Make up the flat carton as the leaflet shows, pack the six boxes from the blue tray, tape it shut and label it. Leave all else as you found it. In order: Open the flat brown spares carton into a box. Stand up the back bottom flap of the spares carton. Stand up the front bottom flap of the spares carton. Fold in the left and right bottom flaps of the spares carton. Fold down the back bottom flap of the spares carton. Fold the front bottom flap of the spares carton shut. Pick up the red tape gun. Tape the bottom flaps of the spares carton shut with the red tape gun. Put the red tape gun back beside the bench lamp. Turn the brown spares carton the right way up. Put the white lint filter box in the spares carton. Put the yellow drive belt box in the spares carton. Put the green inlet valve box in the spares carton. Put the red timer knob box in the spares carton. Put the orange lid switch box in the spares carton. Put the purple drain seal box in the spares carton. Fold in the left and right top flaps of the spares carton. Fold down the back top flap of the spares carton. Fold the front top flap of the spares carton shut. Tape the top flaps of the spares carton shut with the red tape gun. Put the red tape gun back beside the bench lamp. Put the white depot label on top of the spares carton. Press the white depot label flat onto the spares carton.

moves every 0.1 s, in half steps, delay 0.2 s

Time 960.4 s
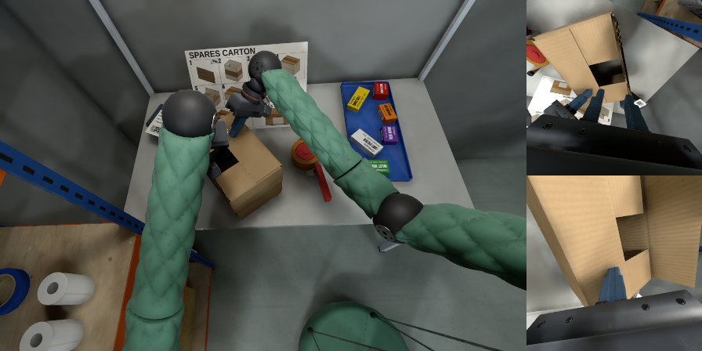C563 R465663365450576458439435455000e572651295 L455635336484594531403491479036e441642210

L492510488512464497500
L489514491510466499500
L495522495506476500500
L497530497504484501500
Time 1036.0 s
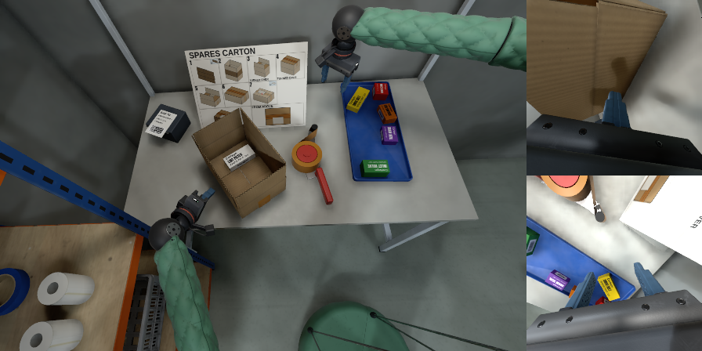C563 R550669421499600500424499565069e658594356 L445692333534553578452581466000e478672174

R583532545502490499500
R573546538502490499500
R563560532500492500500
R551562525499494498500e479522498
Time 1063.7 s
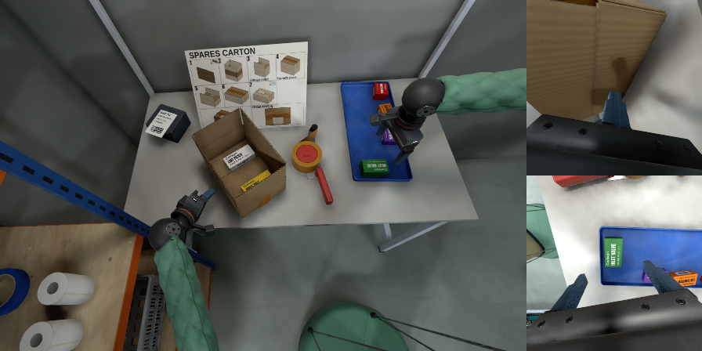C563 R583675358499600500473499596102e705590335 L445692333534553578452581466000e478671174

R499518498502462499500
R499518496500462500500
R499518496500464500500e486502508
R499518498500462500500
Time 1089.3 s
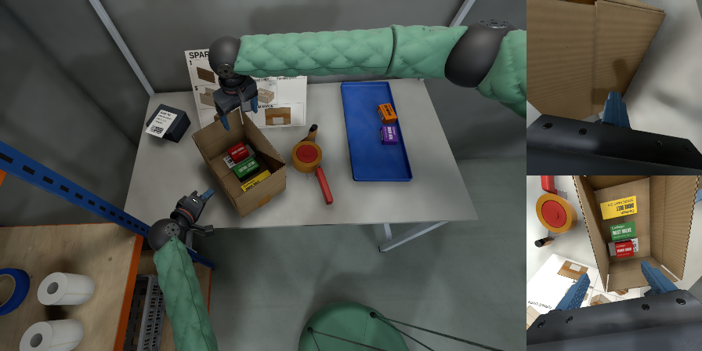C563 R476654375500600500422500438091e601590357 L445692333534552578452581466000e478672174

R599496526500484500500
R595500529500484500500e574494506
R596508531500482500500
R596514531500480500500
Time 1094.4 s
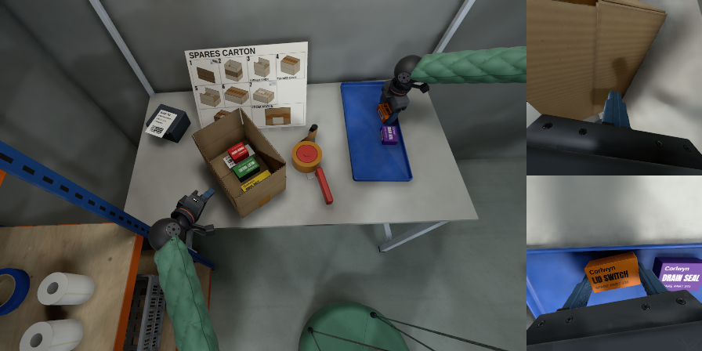C563 R606709420500600499517499402074e689590346 L445692333534553578452581466000e477672174

R482404486500508500500e508466506
R467400480500514500500
R450404477500520500500
R438418472498522501500
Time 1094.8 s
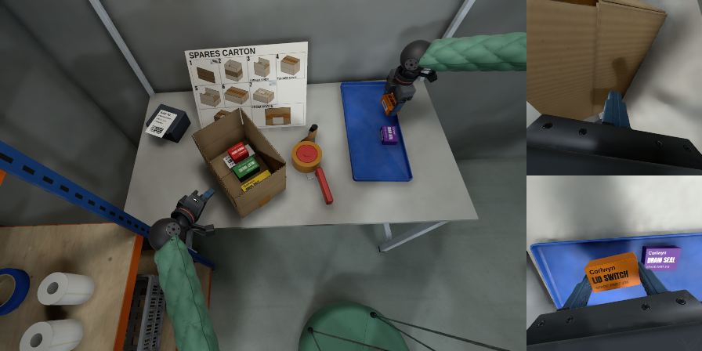C563 R604692418500600500513500401074e694584345 L445691333534553578452581466000e478671174

R427428469498524501500
R419446462499524498500e457500525
R412458460500522500500
R407464457500522500500
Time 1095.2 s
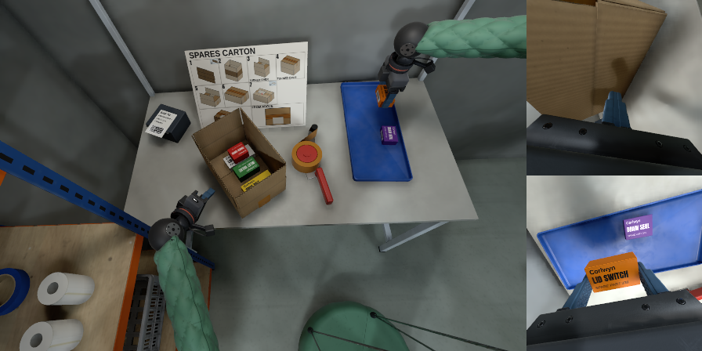C563 R590676412500600500496500400074e693580347 L445692333534553578452581466000e478671174

R409466457500524500500
R405468456500524500500e432514525
R407470456500524500500
R405470456500522500500
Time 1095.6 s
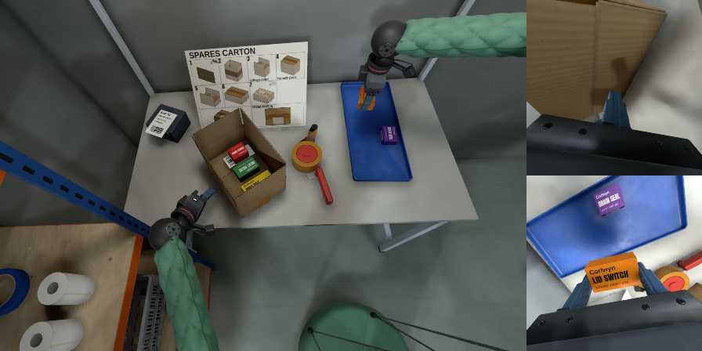C563 R571669403500600500478500402074e684581352 L445692333534553578452581466000e477672174

R403470459500522500500
R405468458500522500500e421512522
R408468455500522500500
R408468453501524502500
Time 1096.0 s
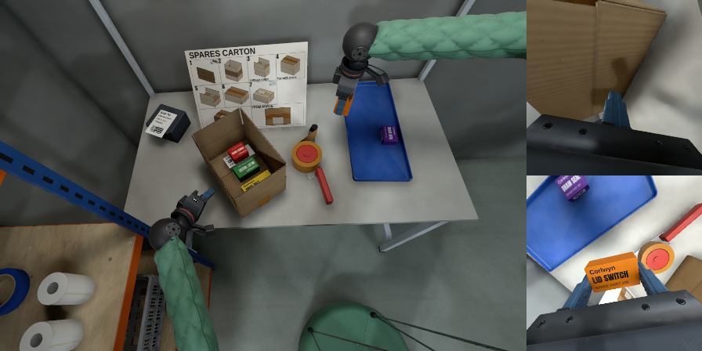C563 R550663394501600500462500408074e670584356 L445692333534553578452581466000e478671174

R408472453500524500500
R404468454500522500500e407510516
R405468458500522500500
R403466459501524502500
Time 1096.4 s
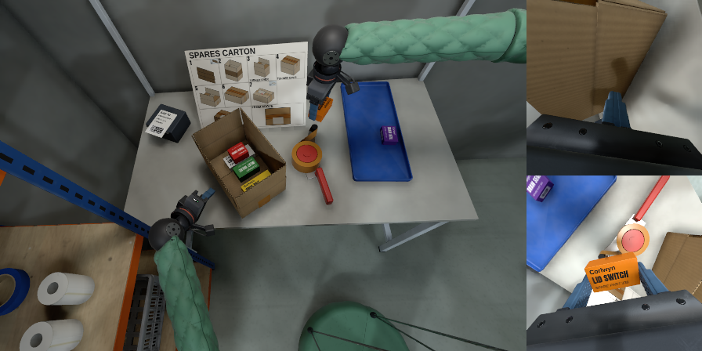C563 R530657384500600499446500416074e655586359 L445692333534553578452581466000e478671174

R407472457500522500500
R407480457500520500500e401508501
R409490457500518500500
R405492456501516502500
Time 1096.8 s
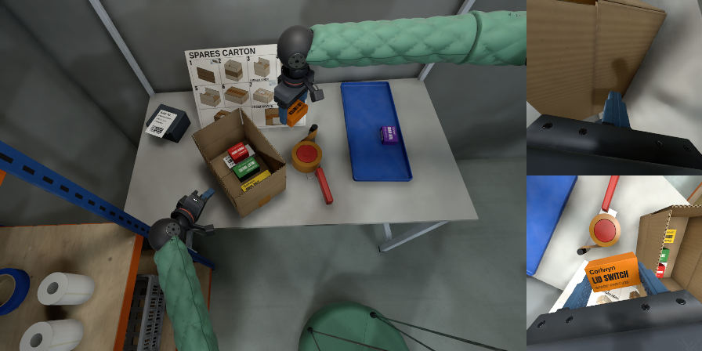C563 R509652376500600499433500426074e636587361 L445692333534553578452581466000e478672174

R404494454501516502500
R407496457502516499500e397510487
R407498456500516500500
R423506461501512502500
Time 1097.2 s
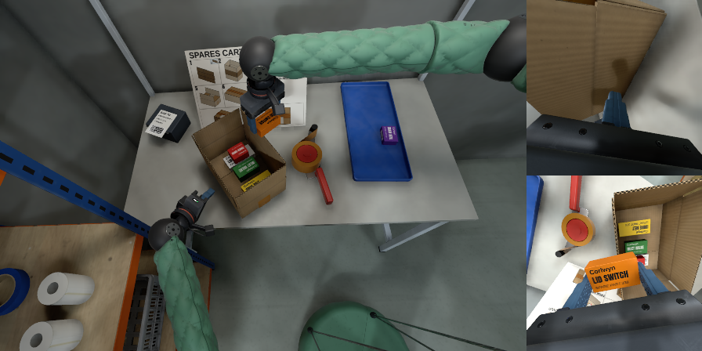C563 R488651366500600499424499436074e617590360 L445692333534552578452581466000e478671174

R437514468501510502500
R466522483
R490528494
R502554501e482522486
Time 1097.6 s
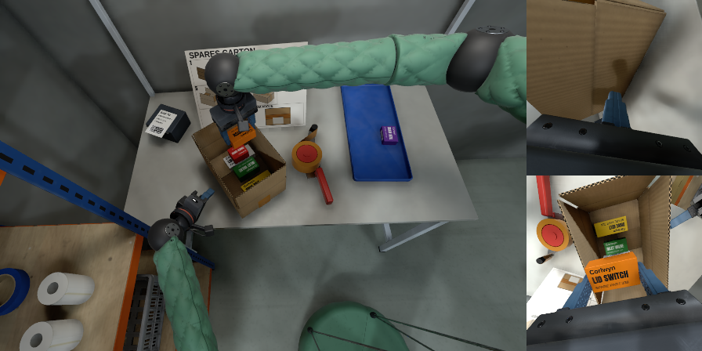C563 R472654359500600499418500442074e599592356 L445692333534552578452581466000e478672174

R502580499
R500592500500502500500
R500594500
R500594500e477540475
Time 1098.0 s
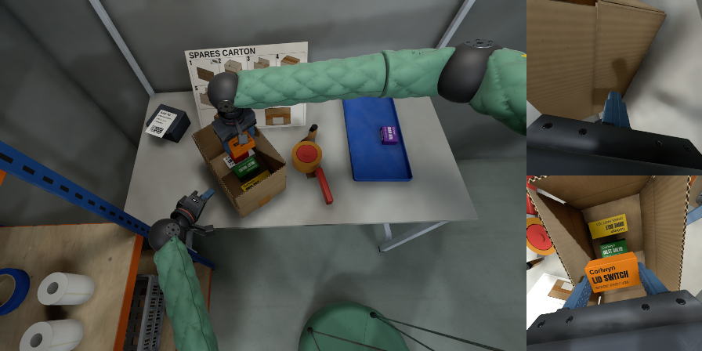C563 R471668359500600499418499443074e597597353 L445692333534552578452581466000e478671174

R502590501
R504578499
R505568496
R506548498
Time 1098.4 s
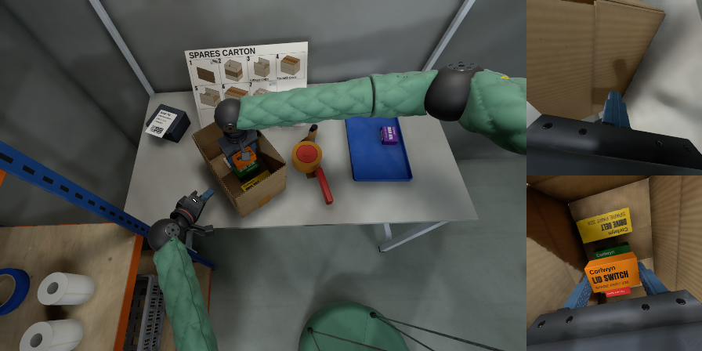C563 R471691359500600499418500443074e594608347 L445692333534552578452581466000e478672174

R506532498
R504512499
hold
hold
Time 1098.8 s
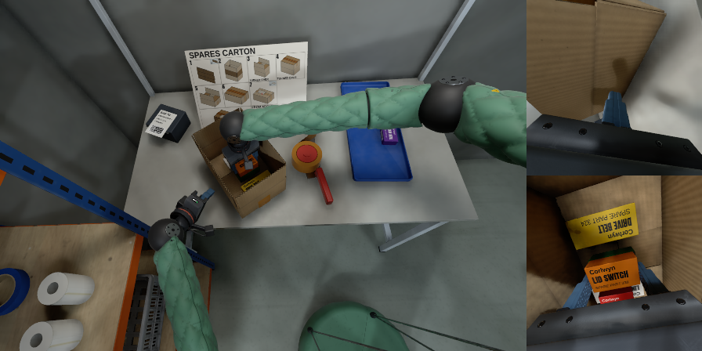C563 R471699359500600499418500443074e593611345 L445692333534552578452581466000e478672174

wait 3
R504498499
R506498500
hold
hold
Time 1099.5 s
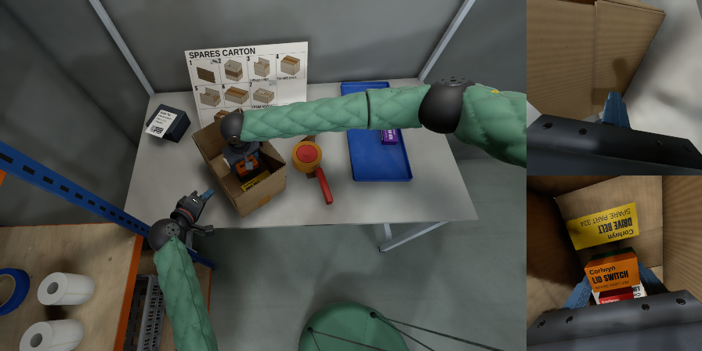C563 R472699359500600499418500443074e593612345 L445692333534552578452581466000e478672174

hold
R502496499500500500514
R502496499500500500511
hold
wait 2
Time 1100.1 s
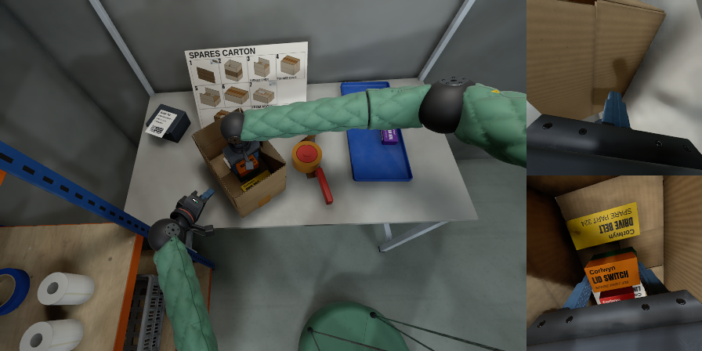C563 R472699359500600499418500443078e593612345 L445692333534552578452581466000e478672174

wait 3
R502476499e488488501
R502452499
R504422501
R506402498
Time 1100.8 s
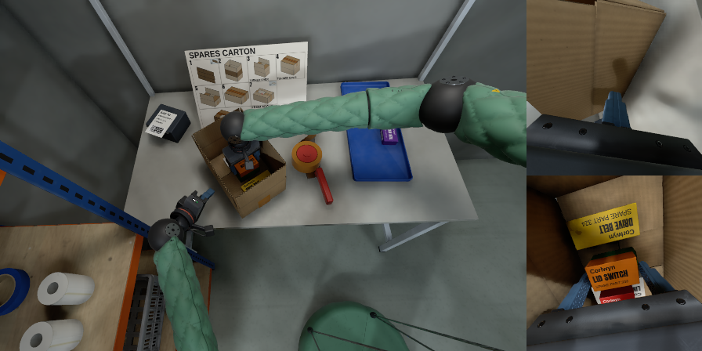C563 R472697359500600499418500443085e594611346 L445692333534552578452581466000e478672174

R502390501e500454523
R502394499
R500394500
R504398499
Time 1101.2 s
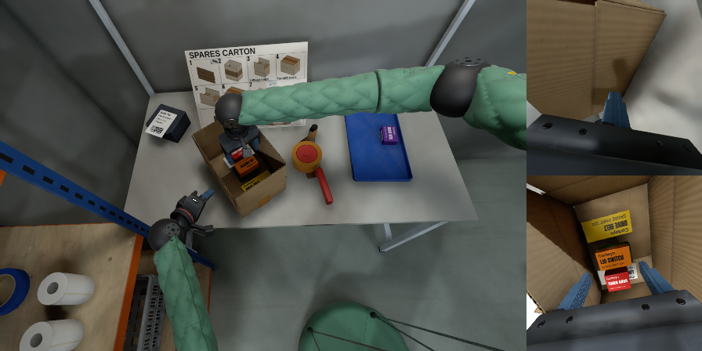C563 R472678359500600500418500443085e596603351 L445692333534552578452581466000e478672174

R532418503500502500500e520466519
R563440511500506500500
R593466520500508500500
R604488523498508501500
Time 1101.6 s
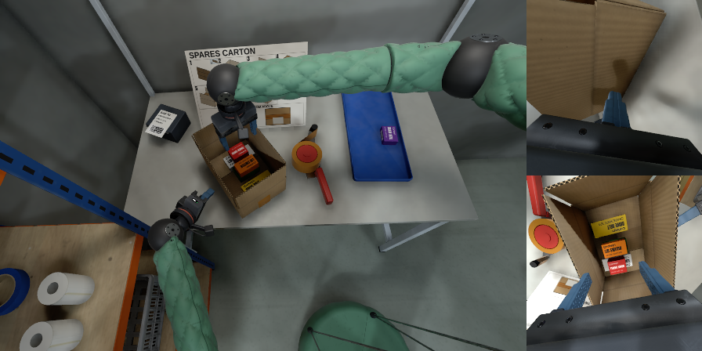C563 R474658359500600500417500444085e600594355 L445692333534552578452581466000e478672174

R609498527498508501500e590500510
R608500528500508500500
R608500528499510498500
R606500524499510498500
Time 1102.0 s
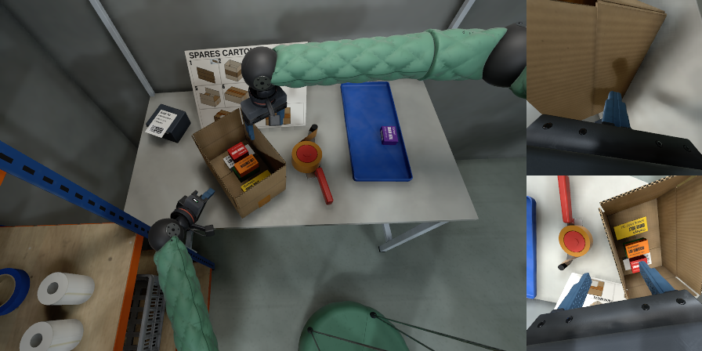C563 R495654365499600500414499449085e621592359 L445692333534552578452581466000e478672174

R605498525500512500500e588490496
R602502523500514500500
R603506525500516500500
R600510522499516498500
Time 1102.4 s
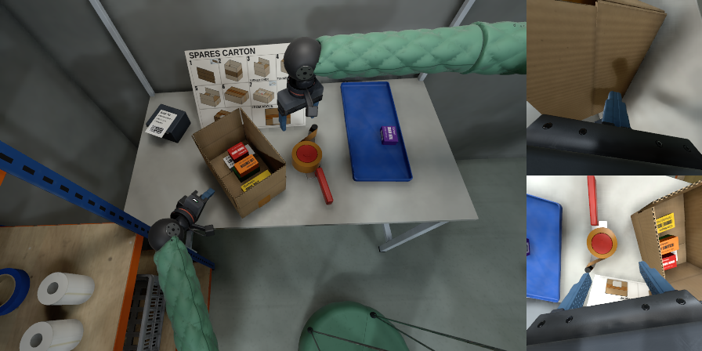C563 R520654372499600500410499457085e649590359 L445692333534552578452581466000e478671174

R602510523499514498500e579490484
R602510523500514500500
R605508525500516500500
R600508522500516500500
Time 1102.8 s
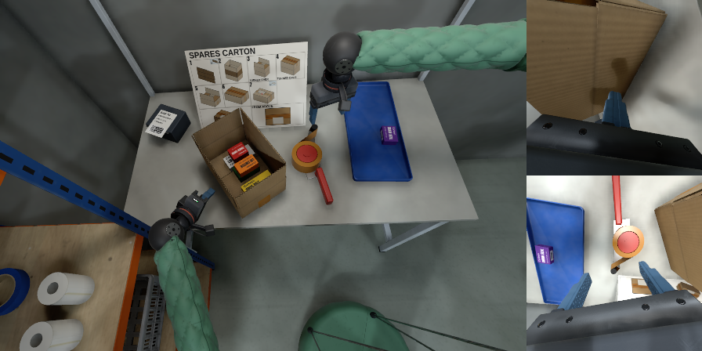C563 R540657377500600500406500466085e664588356 L445692333534553578452581466000e478671174

R600508522500514500500e571482478
R603508521500514500500
R600506522500514500500
R600508524499516498500
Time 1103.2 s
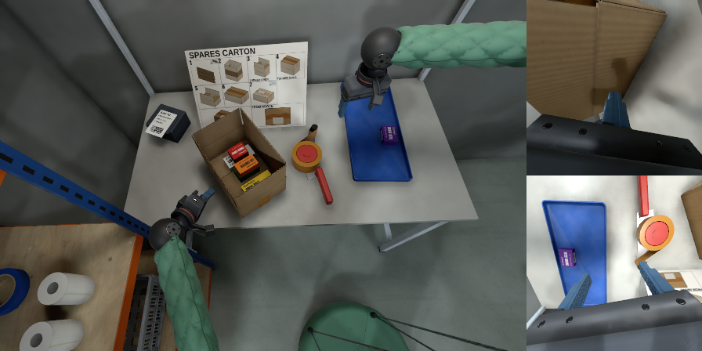C563 R563659383499600500403499477085e683584350 L445692333534553578452581466000e478672174

R600512524499516498500
R595522521500516500500e551480473
R583546516500514500500
R566568513500512500500
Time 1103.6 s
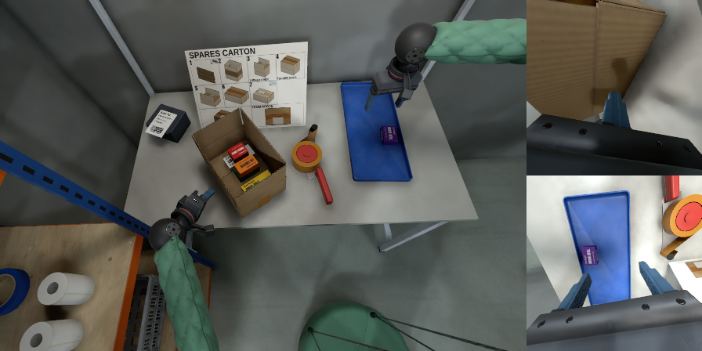C563 R584662388500600500401500489085e699580343 L445692333534553578452581466000e477672174

R555584510500512500500
R546588510502512499500
R529580506
R513566503500502500500
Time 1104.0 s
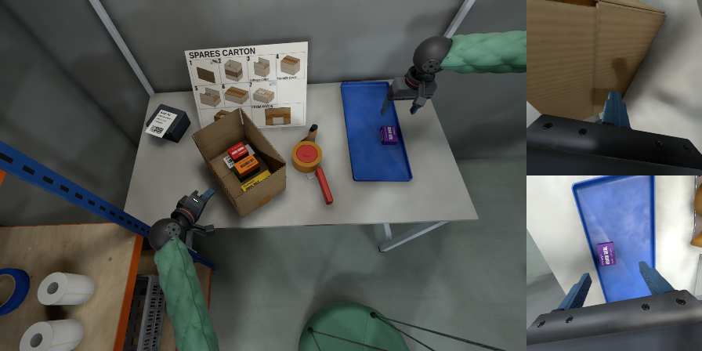C563 R600676392499600499400499499085e707579338 L445692333534553578452581466000e477672174

R506550498
R501532498
R499514496502500499500
hold
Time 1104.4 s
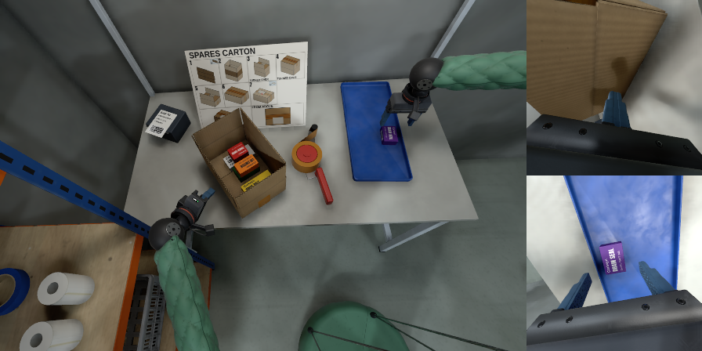C563 R604692393499600499400499502085e705585337 L445692333534553578452581466000e477672174

hold
R499496498
hold
hold
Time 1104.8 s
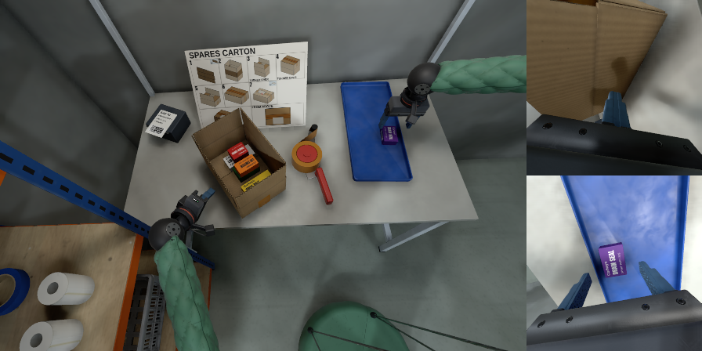C563 R604694393499600500400499502085e705586337 L445692333534553578452581466000e477672174

R497496497
Re486502508
R497496497
hold
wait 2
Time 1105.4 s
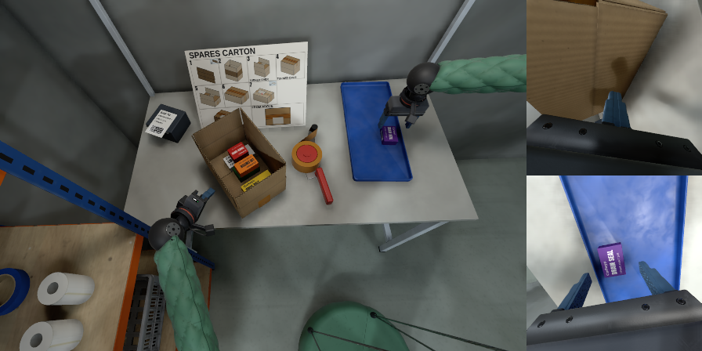C563 R604694393499600500400499502085e704585338 L445691333534553578452581466000e478671174

R499514496500500500475
R499534496
R501544496
R501542498
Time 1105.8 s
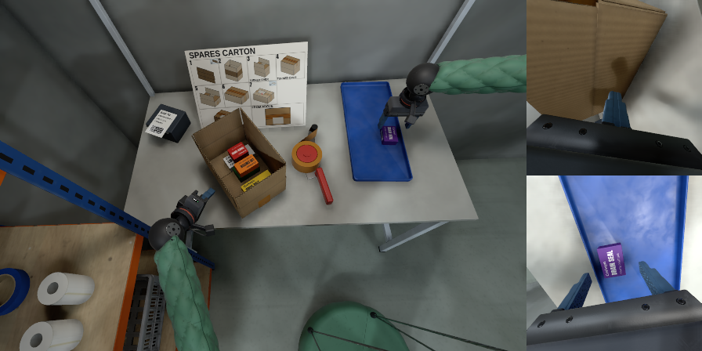C563 R604696393499600500400499502084e704586338 L445692333534553578452581466000e478671174

R501542496
R502540493
R501522496
R499504498
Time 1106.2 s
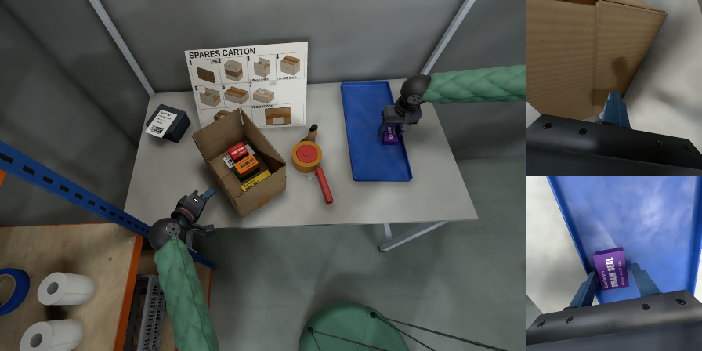C563 R604706393499600499400499502060e701591338 L445692333534553578452581466000e478671174

hold
hold
R499496496500500500460
R499496498500500500460
R499496498500500500460
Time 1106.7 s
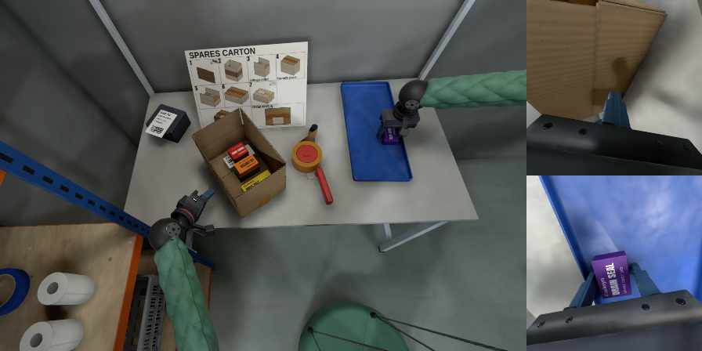C563 R604709392499600500400499502060e700593338 L445692333534553578452581466000e478671174

R499496498500500500490
R499496496500500500490
R499496496502500499490
R499496498
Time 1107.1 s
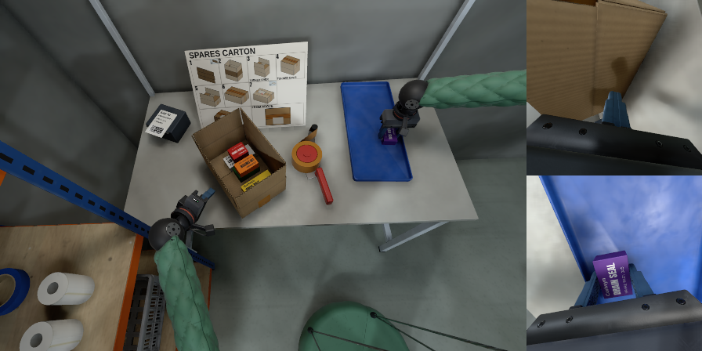C563 R604709392499600499400499502048e700593338 L445692333534553578452581466000e478671174

R499496498500500500500
hold
hold
hold
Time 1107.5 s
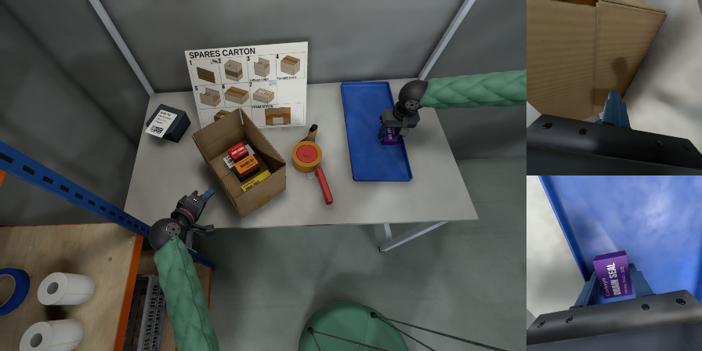C563 R604709392499600500400499502048e700593338 L445692333534553578452581466000e478671174

R499478498
R499454498
R493426496500502500500e507472509
R485408490500506500500
R470402483500512500500
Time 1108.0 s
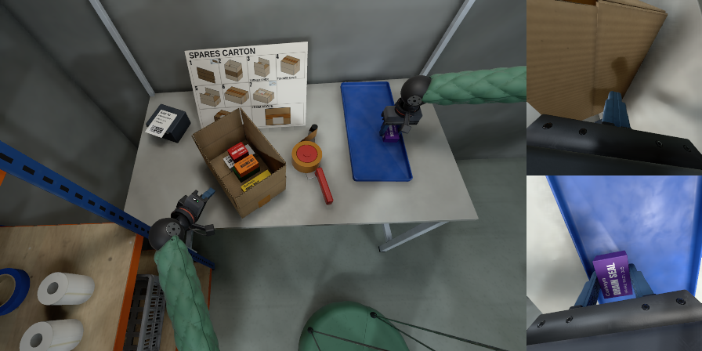C563 R604703392499600500400499502048e702591337 L445692333534553578452581466000e478671174

R457404479500516500500
R444414476499518498500
R435426477498520501500
R423442470498522501500e454508528
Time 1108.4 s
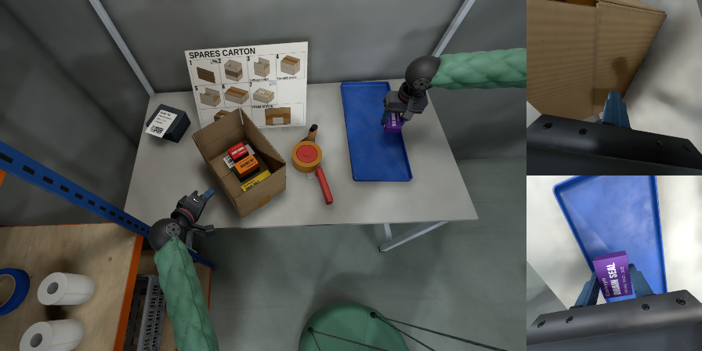C563 R597683389499600500401499512048e704584338 L445692333534553578452581466000e477672174

R414454466500522500500
R408462461500522500500
R408466459500522500500
R408466459500522500500
